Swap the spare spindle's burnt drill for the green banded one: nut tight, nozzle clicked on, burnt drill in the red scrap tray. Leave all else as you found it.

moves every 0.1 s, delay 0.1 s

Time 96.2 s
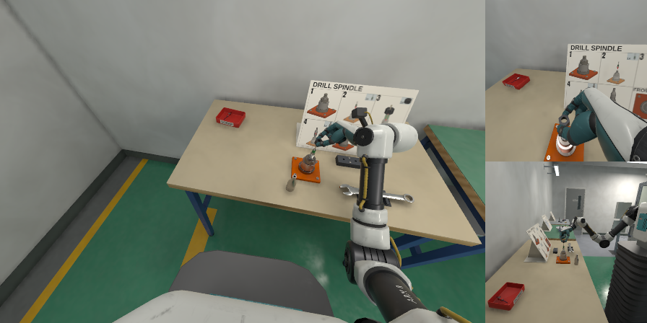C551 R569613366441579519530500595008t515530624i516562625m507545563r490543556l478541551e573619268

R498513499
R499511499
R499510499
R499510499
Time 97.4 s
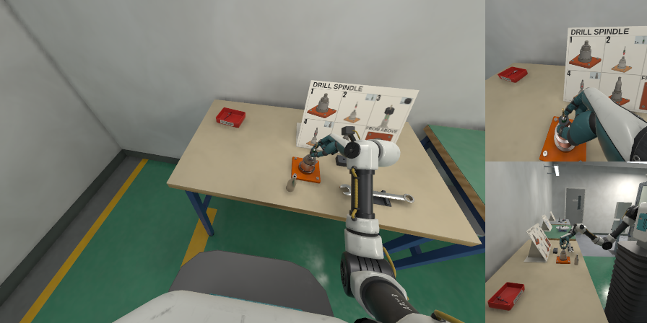C551 R568626366441579518530500595008t515530624i516562625m507545563r490543556l478541551e570623263

Rt501506499i501494499
Rt499500500i500500501
Rt500498500i500502500
Rt500496499i500504499
Rt500494500i500507499m500500502r500499502l500499502
Rt500495500m500499507r500496503l500499504
Rt500498500i499504500m500498508r500499505l500499503
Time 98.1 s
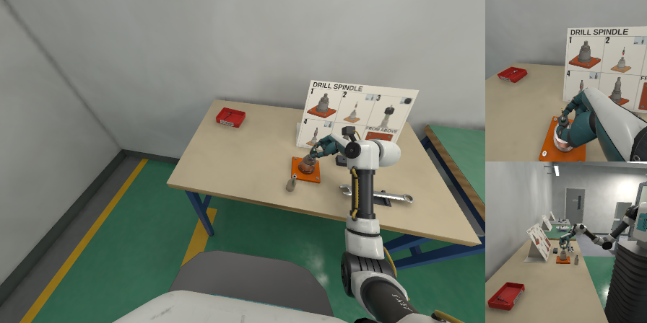C551 R569626366441579519530500595015t515526624i516566625m507545563r490543556l478541551e570623263

Rm500499507r500499503l501499505
Rm500500505r500501505
Rm500500502r500499505l501499504
Rm500500502r500499505
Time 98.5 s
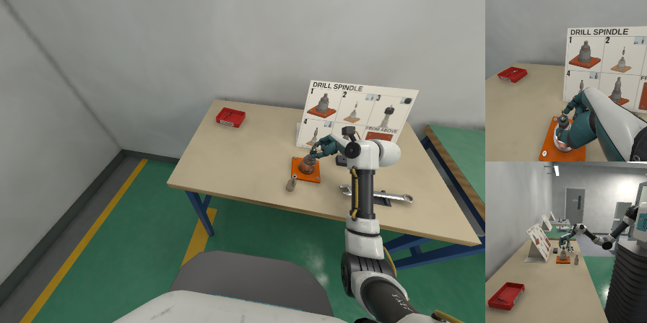C551 R569626366441579519530500595018t515524624i515570625m507543571r490541561l479540557e570623263

Rm499500502r500500502
Rr500500501l500500501
R497498498
R490499495
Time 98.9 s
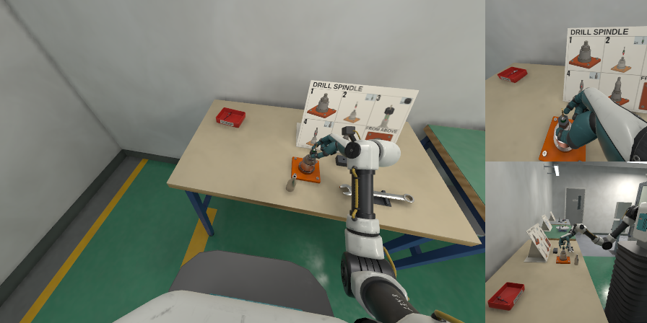C551 R569626366441579519530500595018t515524624i515570625m506543574r490540565l479539559e570623263

R485500490
R498500488
R516499490
R524499505i500495499
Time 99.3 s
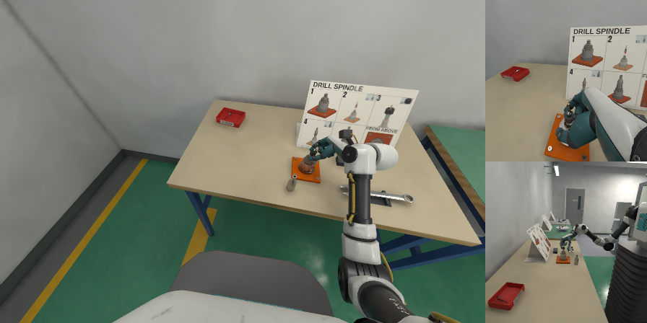C551 R567626363441579519530500595020t515524624i515575626m506543574r490540566l479539560e569624261

R517499519i500493499
R495498523
R476498515i500499500
R472498495
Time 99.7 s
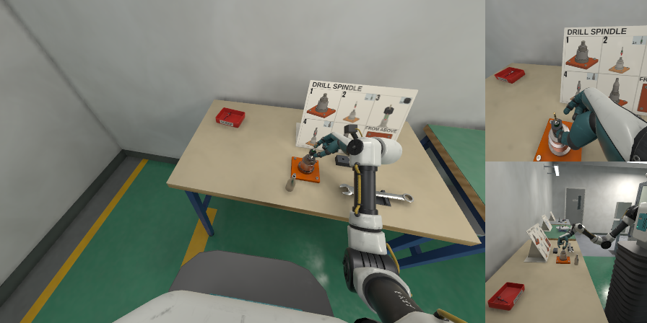C551 R570626369441579518530500595022t512519624i515569625m506543574r490540566l479539560e571621265

R481499480t504507500
R504499476
R522498483
R525498503
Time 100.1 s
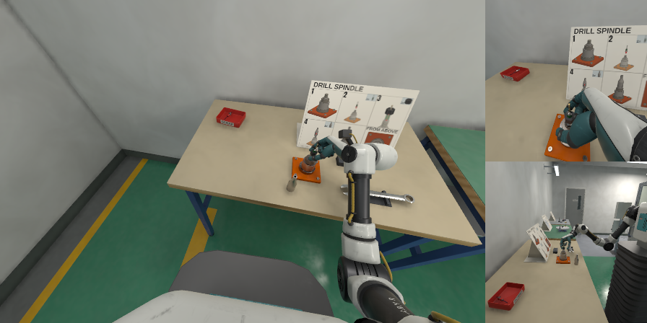C551 R567626363441579519530500595019t515524624i516573626m506543574r490540566l479539560e569624261

R516499519
R493498523t500499500
R475498515
R472498495t502502500
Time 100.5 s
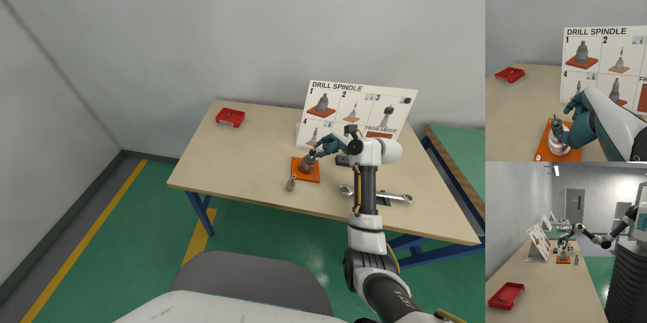C551 R570626369441579518530500595022t511519624i515570625m506543574r490540566l479539560e571621265

R481499480t505507500
R504499476t502504500
R522499484
R525498504t499500500
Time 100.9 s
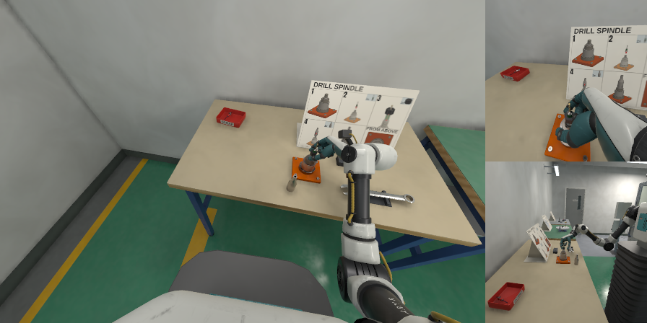C551 R567626363441579519530500595019t516524625i516574626m506543574r490540566l479539560e569624261

R516499519
R493498523
R476498515
R472498495t503502500
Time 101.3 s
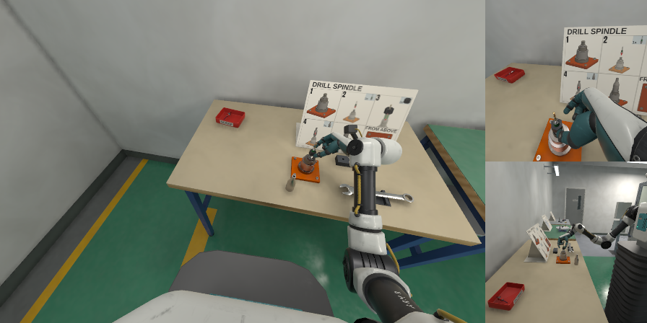C551 R570627369441579518530500595022t511519625i515570625m506543574r490540566l479539560e571621265

R481499480t506507499
R504499476
R522499483t501501500
R525498503t499500500
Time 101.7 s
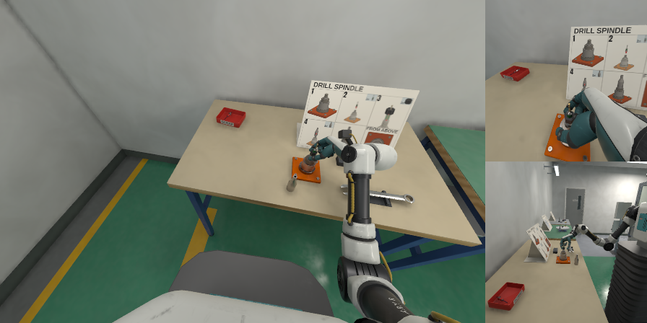C551 R567626363441579519530500595019t516524624i516574626m506543574r490540566l479539560e569624261

R516499519
R493498524t499500500
R476498515
R472498495
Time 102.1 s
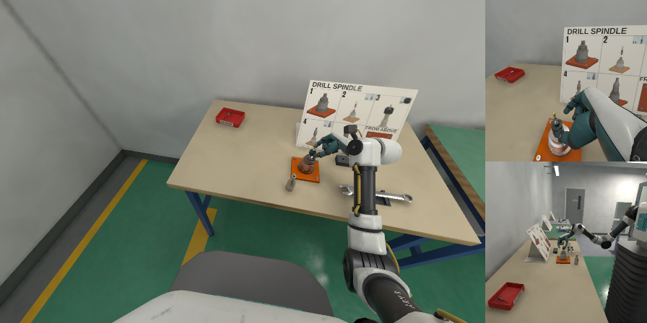C551 R570627369441579518530500595022t510519624i515570625m506543574r490540566l479539560e571621265

R480499480t506507500
R503499476
R522499483t501501500
R526498504
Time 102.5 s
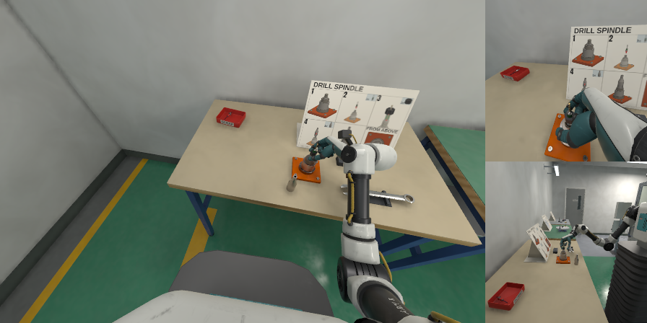C551 R567627363441579519530500595019t516524624i516574626m506543574r490540566l479539560e569624261

R517499519
R493498523
R475498515
R472498495t502502500
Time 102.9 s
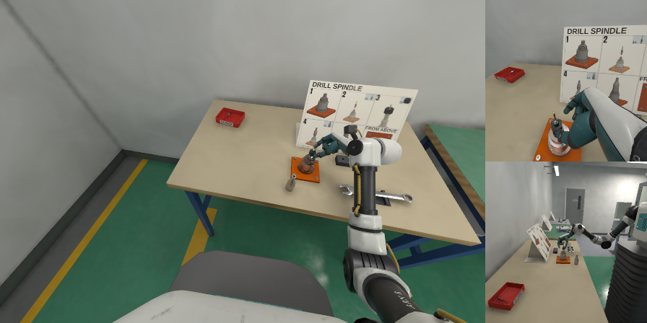C551 R570627369441579518530500595022t511519625i515570625m506543574r490540566l479539560e571621265

R481498480t505507500
R504499476
R522499484t500501500
R525499504
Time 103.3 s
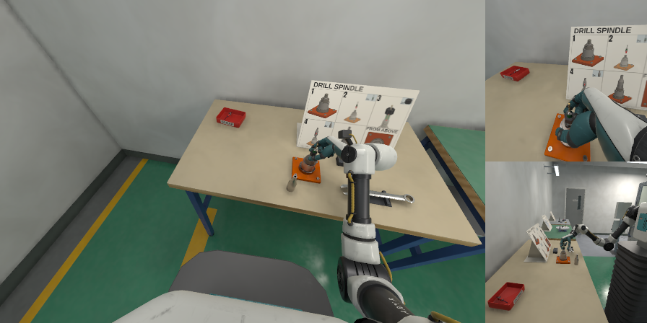C551 R567627363441579519530500595019t516524625i516573626m506543574r490540566l479539560e569624261

R516499519
R493498523
R475498514
R472498494
